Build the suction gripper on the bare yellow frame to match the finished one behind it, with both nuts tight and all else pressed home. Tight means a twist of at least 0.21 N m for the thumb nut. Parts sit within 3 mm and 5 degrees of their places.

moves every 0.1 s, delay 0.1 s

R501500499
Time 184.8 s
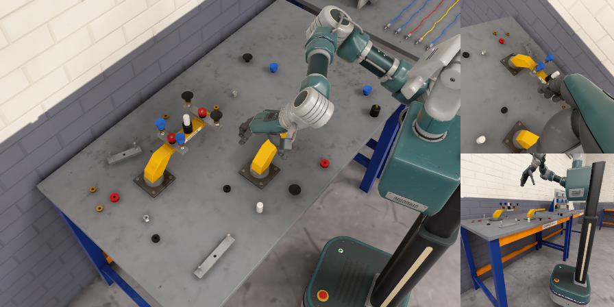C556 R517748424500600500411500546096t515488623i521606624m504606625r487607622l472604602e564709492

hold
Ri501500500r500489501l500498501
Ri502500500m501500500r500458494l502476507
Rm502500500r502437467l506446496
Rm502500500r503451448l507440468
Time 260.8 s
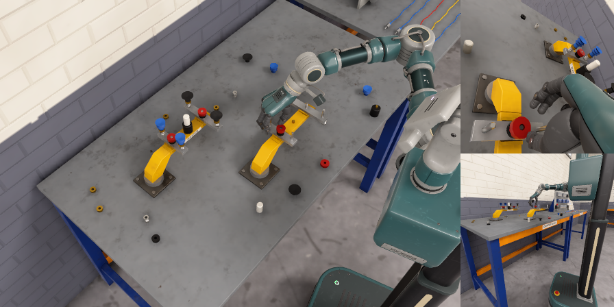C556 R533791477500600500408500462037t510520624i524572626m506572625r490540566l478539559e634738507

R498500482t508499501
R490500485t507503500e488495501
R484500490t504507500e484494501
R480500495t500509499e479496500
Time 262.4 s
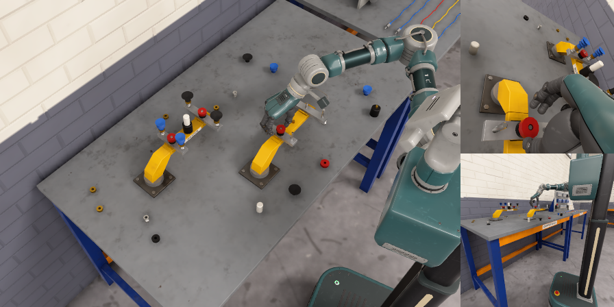C556 R534792473500600500408500462043t514514625i524572626m506572625r490540566l478539559e632738507

R484500490t503506500
R480500495t500510500
R481500502t496512499e485495500
R486500509t494512499
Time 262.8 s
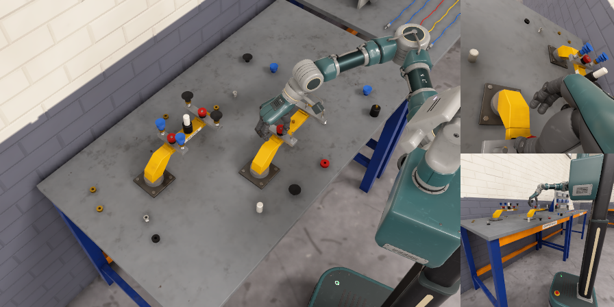C556 R528792470500600500408500462043t524514625i524572626m506572625r490540566l478539559e626737507

R497499514t492506499
R508499514t496501500
R514499511t498497500
R517500506
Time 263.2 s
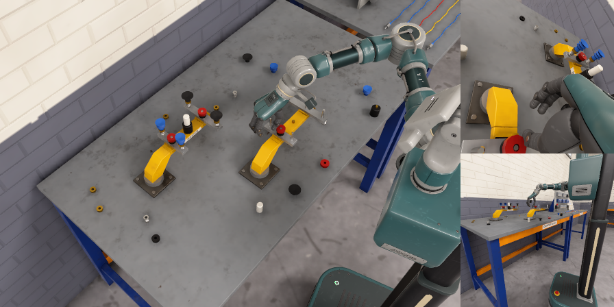C556 R526792475500600500408500462030t516527624i524572626m506572625r490540566l478539559e626737507

R517500500t501491501
R516500493t503489502
R512500486t505490502
R506500482t507494501
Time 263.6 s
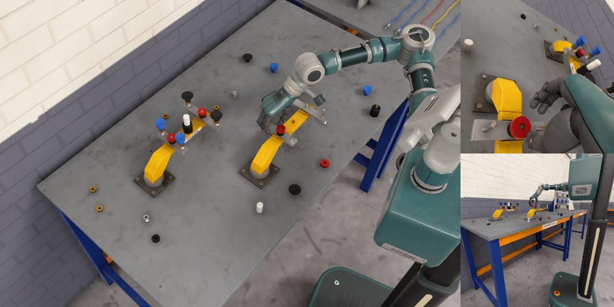C556 R533792477500600500408500462037t510520624i524572626m506572625r490540566l478539559e634738507

R497500483t507499500
R490500485t505503500
R485500490t503506500
R480500495t501510499
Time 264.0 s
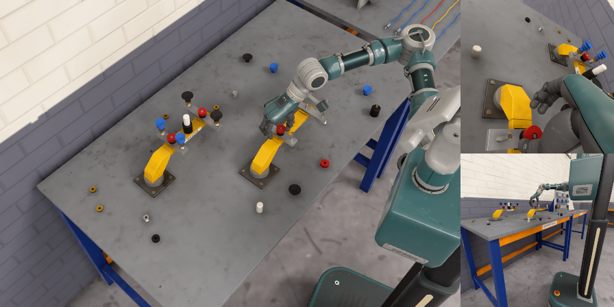C556 R531792471500600500408500462046t519511625i524572626m506572625r490540566l478539559e629737507

R479500502t497513499
R482500509t494513499
R492500517t492508499e500497500
R505499520t496501500
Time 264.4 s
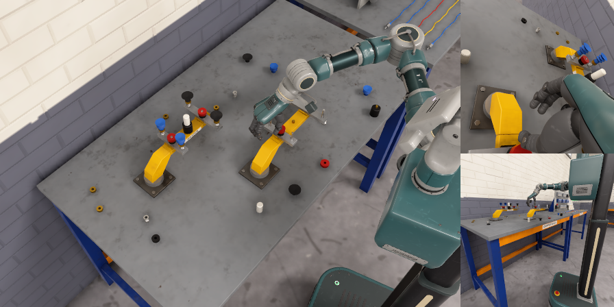C556 R524792473500600500408500462033t518524624i524572626m506572625r490540566l478539559e623737507

R516498518t497497500
R523499511
R524500500
R522500489
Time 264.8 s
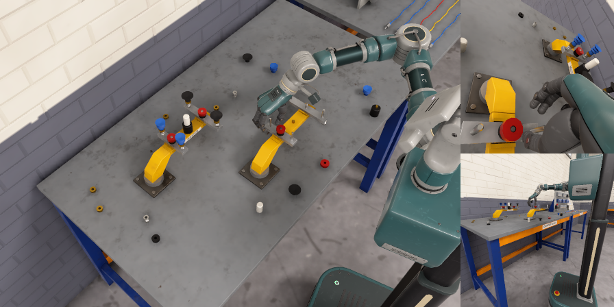C556 R531792480500600500408500462034t515522624i524572626m506572625r490540566l478539559e633738507

R516500486
R507499491
hold
hold
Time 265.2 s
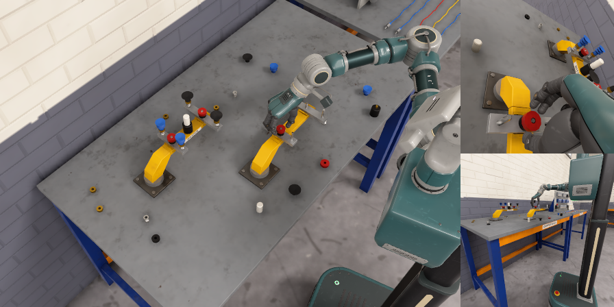C556 R536792476500600500408500462035t515522624i524572626m506572625r490540566l478539559e636739506

hold
R497500497
R494500496
R494500491
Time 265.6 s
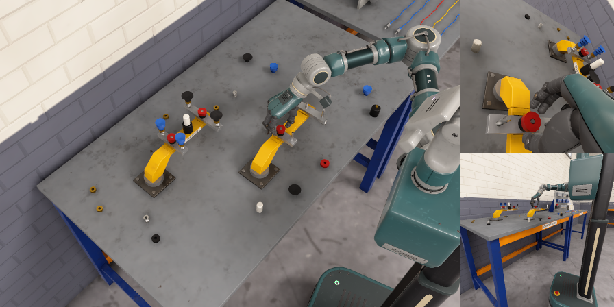C556 R535792476500600500408500462035t515521624i524572626m506572625r490540566l478539559e635738507

R494500486
R491500484
R487500486t503508500
R481500491t503513500
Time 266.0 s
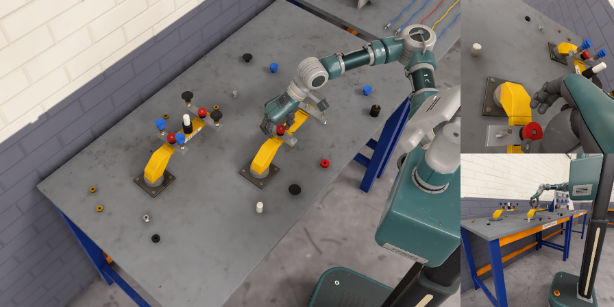C556 R532792472500600500408500462046t515511625i524572626m506572625r490540566l478539559e630738507

R478500498t500517499
R482500506t494519498
R491500513t491512498
R503500515t497499500e508499500
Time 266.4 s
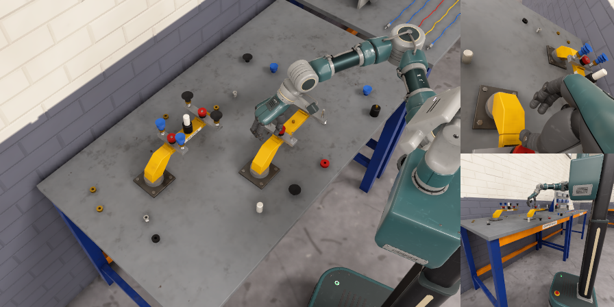C556 R525792471501600500408500462031t518525624i524572626m506572625r490540566l478539559e624737507

R512499513t500494501
R516499508
R517500503t501494501
R516500496t502493501
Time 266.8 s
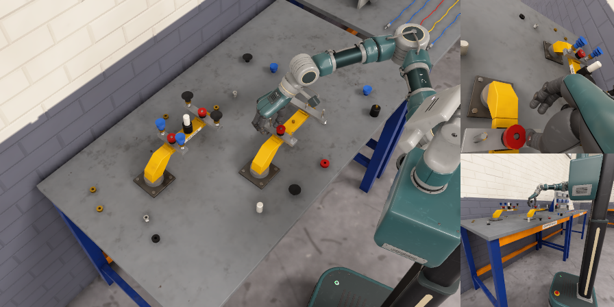C556 R529792477500600500408500462029t512528623i524572626m506572625r490540566l478539559e631738507

R514500490t504492501
R508500484t506494501
R502500482t508498501
R494500483
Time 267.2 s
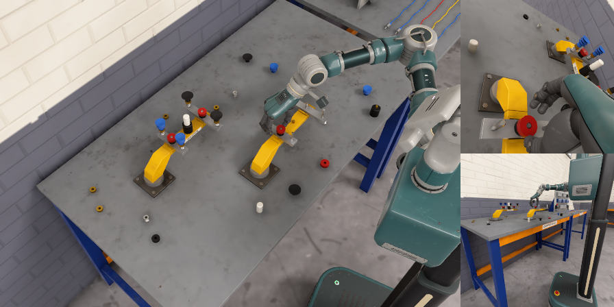C556 R533792475500600500408500462039t511517624i524572626m506572625r490540566l478539559e634738507

R487500486t506506500
R481499492t503509499
R479499498t500513499
R483499505t495514498
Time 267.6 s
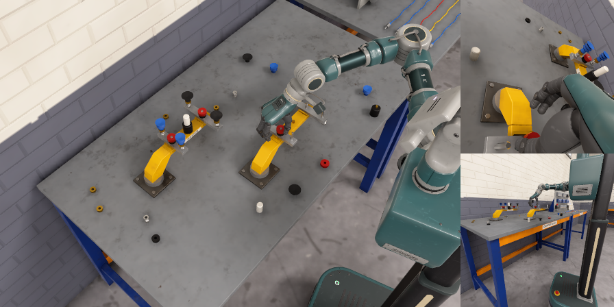C556 R528792470500600500408500462042t524514625i524572626m506572625r490540566l478539559e625737507

R490500512t493509499
R502500514t495501500
R512499513t496497501
R516499509
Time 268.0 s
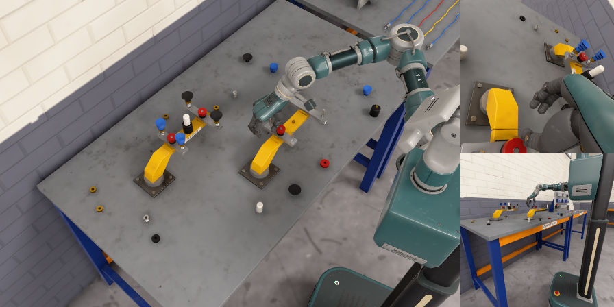C556 R526792475500600500408500462030t517527624i524572626m506572625r490540566l478539559e627738507

R517500503t499492501
R516501496t501491501
R514501490t503490501e510499499
R509500484t506493501e502497499
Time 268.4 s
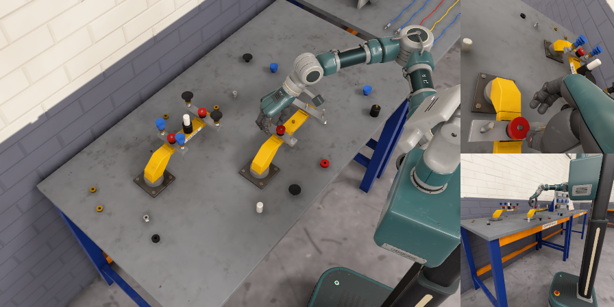C556 R532792477500600500408500462035t510522624i524572626m506572625r490540566l478539559e633739507

R502499482t507497501
R494500483t507501500
R487500486t506505500
R481500492t504509499
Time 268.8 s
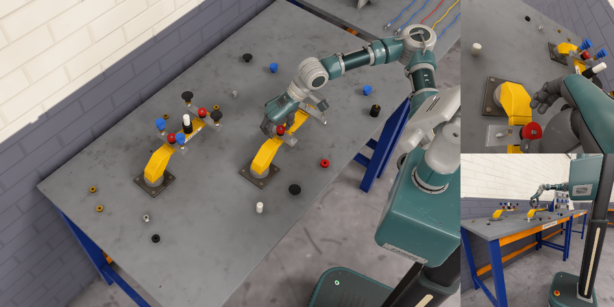C556 R533792472500600500408500462045t515512625i524572626m506572625r490540566l478539559e632738507

R478500497t500513499
R480499505t495516499
R485499513t491514499
R498500519t493505500
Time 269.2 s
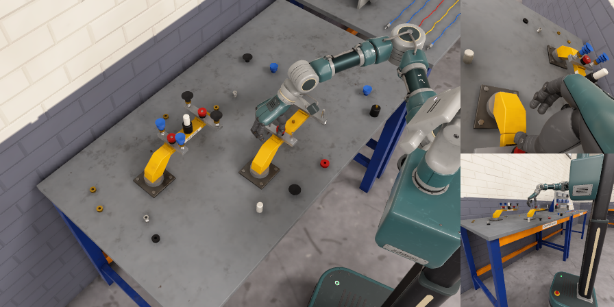C556 R524792472500600500408500462034t520523624i524572626m506572625r490540566l478539559e623737507

R511500520t497498500
R520499515
R524499505t499497500
R523499493
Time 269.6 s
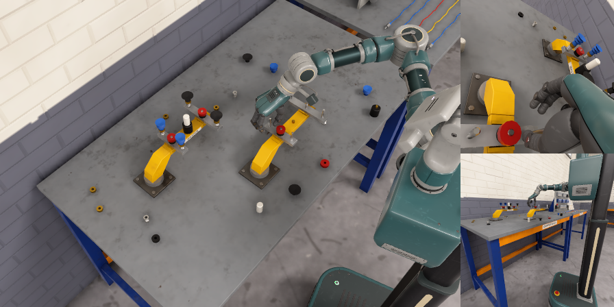C556 R529793480500600500408500462034t515523624i524572626m506572625r490540566l478539559e632739507

R519500486501497500500
R511500488501482500500t500499500e501499499
R504501494500467499500e489502502
R500500498500458499500e475506502
